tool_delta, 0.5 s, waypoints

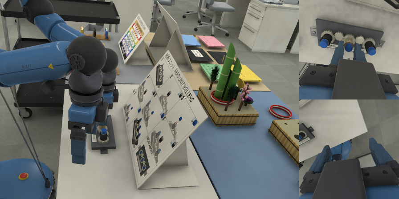R -90 451 495, 0 100 0, -7 0 -100, 94. L -83 590 780, 0 100 0, 21 0 -98, 27. Base. Camera 651, 7 53 84, 99 -14 0

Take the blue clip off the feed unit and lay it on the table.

L500499487500500500473 B500500500
